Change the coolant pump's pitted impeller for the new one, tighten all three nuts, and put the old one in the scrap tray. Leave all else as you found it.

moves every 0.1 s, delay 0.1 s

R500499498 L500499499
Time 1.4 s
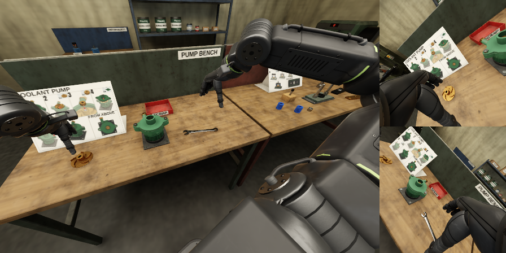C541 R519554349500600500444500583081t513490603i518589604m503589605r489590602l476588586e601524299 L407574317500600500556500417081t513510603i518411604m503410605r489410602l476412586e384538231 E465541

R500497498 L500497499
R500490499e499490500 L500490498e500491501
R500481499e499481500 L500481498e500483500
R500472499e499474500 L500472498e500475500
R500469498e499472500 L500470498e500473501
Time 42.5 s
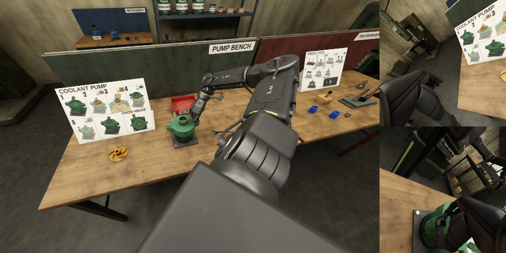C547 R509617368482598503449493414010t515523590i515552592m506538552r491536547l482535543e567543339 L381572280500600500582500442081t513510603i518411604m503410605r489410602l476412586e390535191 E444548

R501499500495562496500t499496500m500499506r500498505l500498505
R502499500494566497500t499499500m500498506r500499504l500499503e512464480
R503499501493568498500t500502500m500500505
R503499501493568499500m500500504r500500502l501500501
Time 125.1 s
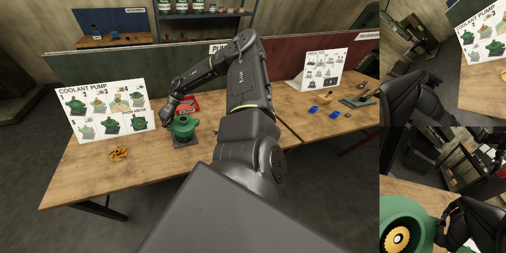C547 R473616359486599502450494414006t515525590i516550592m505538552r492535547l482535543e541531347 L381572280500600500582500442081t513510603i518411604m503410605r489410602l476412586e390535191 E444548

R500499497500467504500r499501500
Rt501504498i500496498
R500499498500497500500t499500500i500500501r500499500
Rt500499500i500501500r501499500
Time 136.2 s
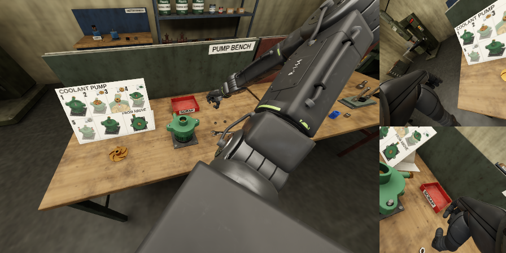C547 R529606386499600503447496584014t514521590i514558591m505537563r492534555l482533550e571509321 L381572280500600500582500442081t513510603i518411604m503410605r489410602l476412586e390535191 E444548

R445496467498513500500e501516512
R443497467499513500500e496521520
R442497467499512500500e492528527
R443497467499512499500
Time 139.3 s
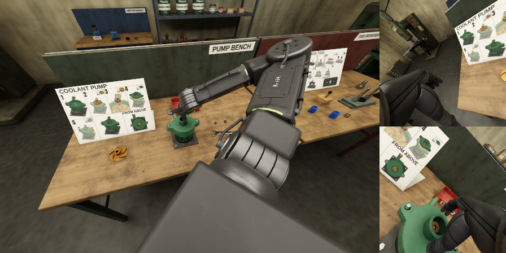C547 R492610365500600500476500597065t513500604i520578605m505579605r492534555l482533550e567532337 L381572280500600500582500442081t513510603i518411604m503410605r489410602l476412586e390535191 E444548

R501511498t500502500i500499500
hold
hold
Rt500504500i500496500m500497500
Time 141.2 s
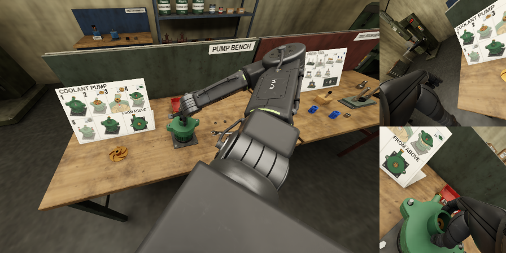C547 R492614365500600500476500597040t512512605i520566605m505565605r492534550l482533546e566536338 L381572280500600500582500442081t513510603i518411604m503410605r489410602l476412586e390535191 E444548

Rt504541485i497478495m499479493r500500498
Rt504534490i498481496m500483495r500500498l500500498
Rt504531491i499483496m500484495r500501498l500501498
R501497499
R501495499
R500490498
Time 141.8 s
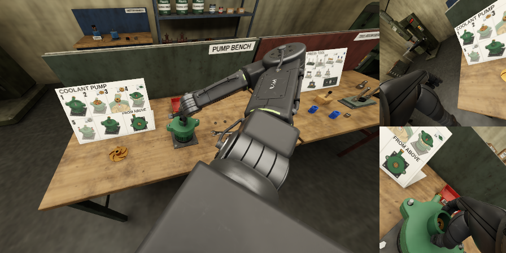C547 R493614365500600500476500597041t513512605i521566605m505565605r492535548l482534543e566536338 L381572280500600500582500442081t513510603i518411604m503410605r489410602l476412586e390535191 E444548

R500484498t503535488i497481495m500483494r500501499l500501500
R500479497t503539486i497479495m500481493
R500477497t504543483i497477494m500479492
R500477497
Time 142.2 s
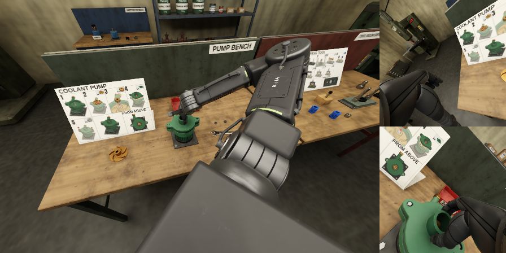C548 R493610364500600500476500597040t513512605i520566605m505565605r492536547l482535543e567533337 L381572280500600500582500442081t513510603i518411604m503410605r489410602l476412586e390535190 E444548

R500481498
hold
hold
hold
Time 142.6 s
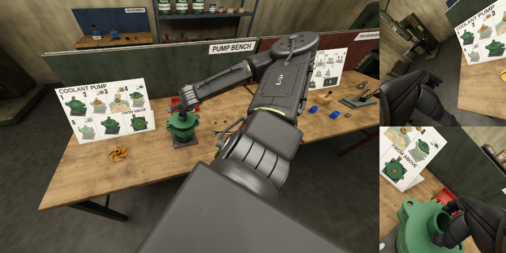C548 R492606364500600500476500597040t513513605i520566605m505565605r492536547l482535543e567529336 L381572280500600500582500442081t513510603i518411604m503410605r489410602l476412586e390535191 E444548

hold
R499491497500498500500
R494487493500495500500
R481487483500490500500
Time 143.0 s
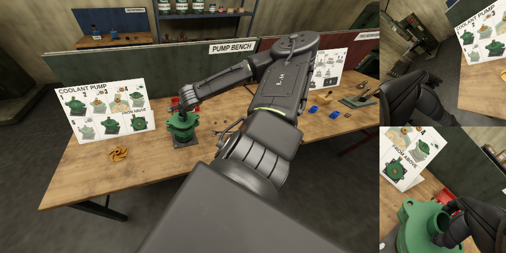C548 R492605364501600500475500597040t513513605i520566605m505565605r492536547l482535543e567529335 L381572280500600500582500442081t513510603i518411604m503410605r489410602l476412586e390535190 E444548

R469490474500487500500
R468494474500488500500
R476495480500492501500
R484496486500495501500
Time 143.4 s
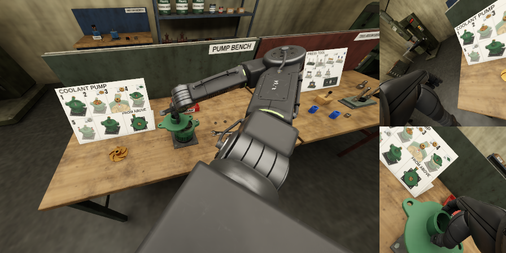C548 R482603357501600500462500592040t512513605i520566605m505565605r492536547l482535543e565540339 L381572280500600500582500442081t513510603i518411604m503410605r489410602l476412586e391535191 E444548

R488495488500496501500
R490495489500496501500
R490496489500496500500e494536504
R488497489500495500500e491528505
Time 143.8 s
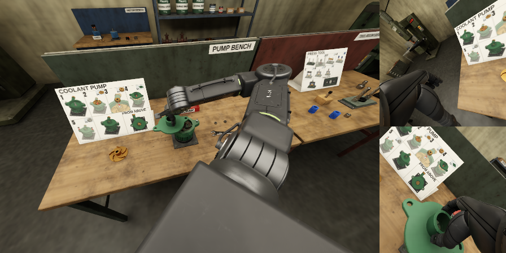C548 R478603353500600500457500591040t512513605i520566605m505565605r492536547l482535543e564551341 L381572280500600500582500442081t513510603i518411604m503410605r489410602l476412586e390535191 E444548

R487496488500495500500e489518506
R485495487500495500500e485505507 Le501500501
R484495485500494500500e482500509
R481494483500493501500e480496510
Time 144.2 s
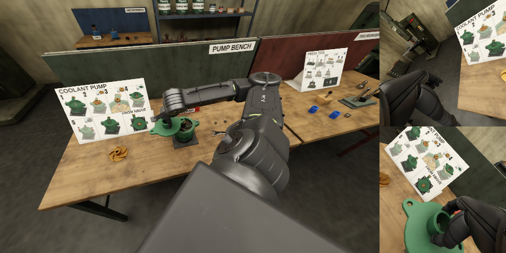C548 R474603350501600500453501588040t512513605i520566605m505565605r492536547l482535543e561556342 L381572280500600500582500442081t513510603i518411604m503410605r489410602l476412586e390535190 E444548

R480494483501492501500e479494510
R480494483501492500500e478494510
R475496479500490500500e472498510
R466499472500486500500e461504511
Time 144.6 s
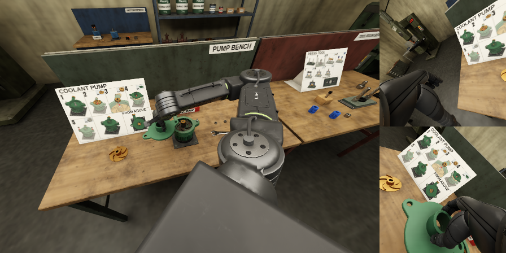C548 R467603345501600500445500584040t512513605i520566605m505565605r492536547l482535543e555554345 L381572280500600500582500442081t513510603i518411604m503410605r489410602l476412586e391535191 E444548

R461511467500482500500e458510511
R462525468500479500500e461515508
R472540475500478500500e475518504
R484551484500479501500e487518500
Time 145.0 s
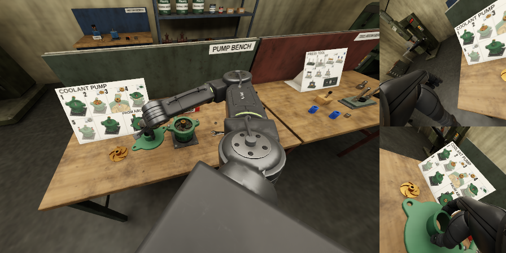C547 R455609336502600500429501571040t512513605i520566605m505564605r492536547l482535543e542557349 L381572280500600500582500442081t513510603i518411604m503410605r489410602l476412586e391535191 E444548

R494557491500480501500e496518498
R500558496500481501500e500517497
R502552498500484501500e500516497
R503543499500488501500e499514497
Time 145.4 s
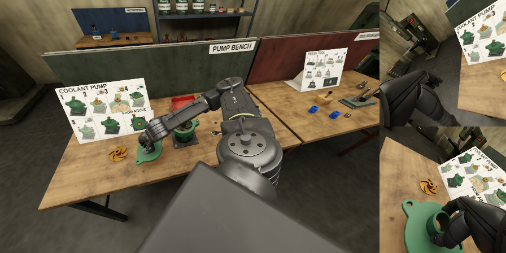C548 R452632333501600501414501550040t512513605i520566605m505564605r492536547l482535543e539565349 L381571280500600500582500442081t513510603i518411604m503410605r489410602l476412586e391535191 E444548

R502531499500492501500e497510498
R502520499e496508498
R501510498500498500500
R501502498
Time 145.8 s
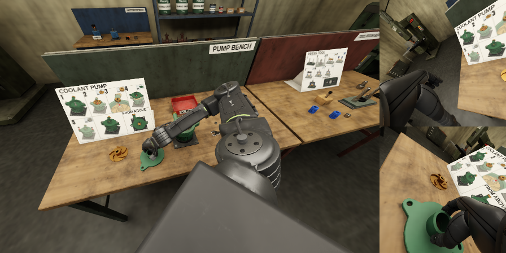C548 R452641333501600501410501544040t512513605i520566605m505564605r492536547l482535543e538568348 L381572280500600500582500442081t513510603i518411604m503410605r489410602l476412586e391535191 E444548

hold
hold
R501502498t502531491i498483497m500485496
R501502498500501500500t500510499i500495500m500495499
Rt500499500i500501500m500501500
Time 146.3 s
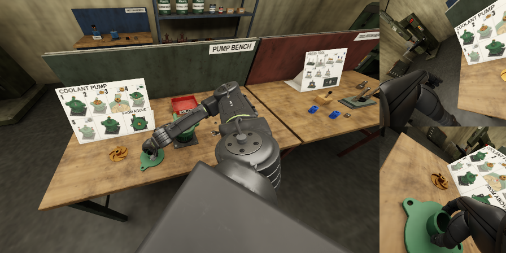C547 R452641333501600501410501544040t512512605i520566605m505565605r492536547l482535543e538568348 L381572280500600500582500442081t513510603i518411604m503410605r489410602l476412586e391535191 E444548

R501501499t500499500i500501500m500501500
Rt501498500i500502500m500501500
Rt501498500i500502500m500502500
Rt501494500i500506500m500506500r500500501l500500501
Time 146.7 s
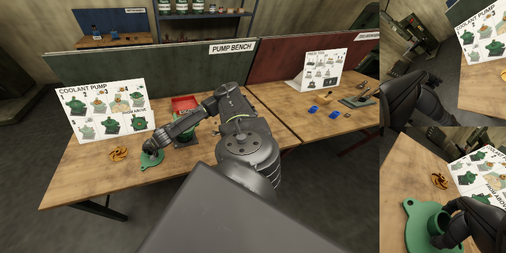C547 R452642333501600500411501545046t512510605i520569606m505567605r492536547l482535543e538568348 L381572280500600500582500442081t513510603i518411604m503410605r489410602l476412586e391535191 E444548

Rt500490500i500511500m501512500r500500503
Rt500492500i500509500m501510500r500499503l500498504
Rt500496500i500504500m501504500r500498505l500499503
R500495499i500499500r500499504l501498503
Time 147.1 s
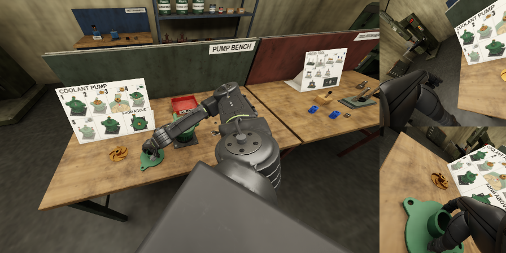C547 R452642333501600500411501545065t513501605i520579606m505578605r492534551l482533546e538568348 L381572280500600500582500442081t513510603i518411604m503410605r489410602l476412586e391535191 E444548

R500489499i500501500m500499500r500499504l501499504
R500482499500501500500t500505500i500496500m500495500r500500503
R501477499500502500500t500511500i500490500m500489500
R503469501500505500500t500511500m500489500
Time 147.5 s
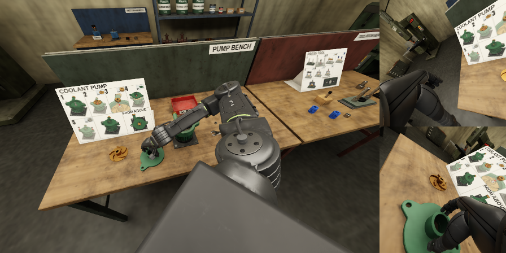C547 R452637333501600500411501546056t513505605i520574606m506572606r492534555l482532550e539567349 L381572280500600500582500442081t513510603i518411604m503410605r489410602l476412586e391535191 E444548

R505461503500508500500t500509500i500490500m500495500
R509450506500513500500t500503500i500496500m500497500
R514442509500518500500t500499500i500500499
R522442514500523500500t501510498i499495499m500492498r500500499l500501499
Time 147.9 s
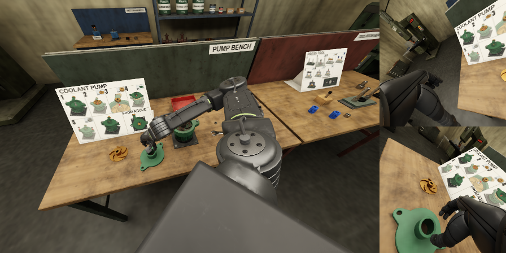C547 R454624335501600500416501555041t513513605i520566606m506566606r492534555l482532550e542563349 L381572280500600500582500442081t513510603i518411604m503410605r489410602l476412586e391535191 E444548

R531449521501525500500t500502500i500498500m500499500r499500500l500501500
R541463529501526500500t500511499i499494500m500495499r500500499l500500499
R547478535500525500500t499496500i500501500m500503500r500500501l500500501
R552489539500524500500m500502500
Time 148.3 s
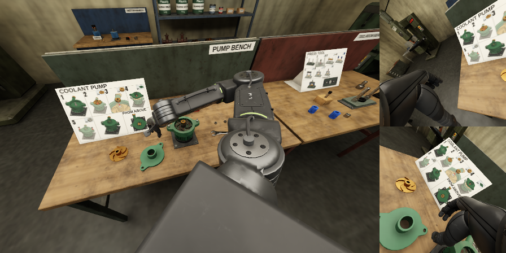C547 R464609343500600500435500576030t513519604i520562605m506561605r492534555l482533549e551556347 L381572280500600500582500442081t513510603i518411604m503410605r489410602l476412586e391535191 E444548

R555496541500523500500
R556500541500522500500
R555502540501522500500
R544505533501519499500e527494483
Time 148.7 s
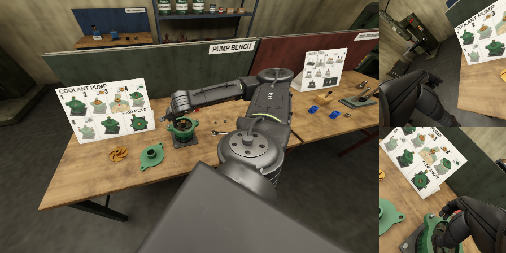C547 R482607357500600500457500591038t512514604i520564605m506564605r492534556l482533550e567551340 L381572280500600500582500442081t513510603i518411604m503410605r489410602l476412586e390535191 E444548

R529509522501515499500
R514510511500509499500
hold
hold
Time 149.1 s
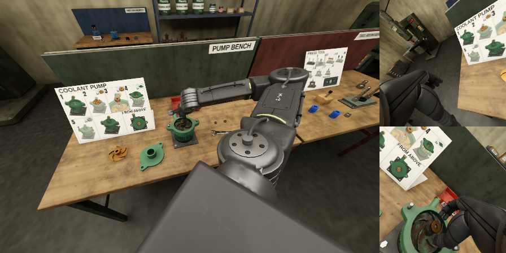C547 R492610364500600500473500596038t512514604i520564605m506564605r492534556l482533550e573549335 L381571280500600500582500442081t513510603i518411604m503410605r489410602l476412586e390535191 E444548

R501500498
hold
hold
R500499499500503501500
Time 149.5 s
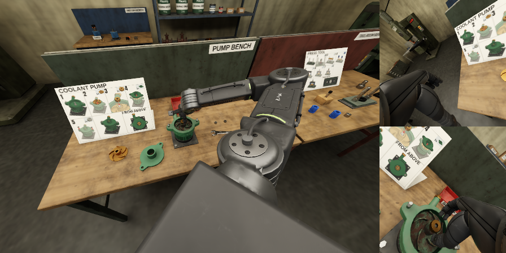C547 R492610364500600500473500596038t512514604i520564605m506564605r492534556l482533550e573549335 L381571280500600500582500442081t513510603i518411604m503410605r489410602l476412586e390535191 E444548

R500499499500506502500
R501500499501512504500
R501501499501516506500
R501502500500519506500
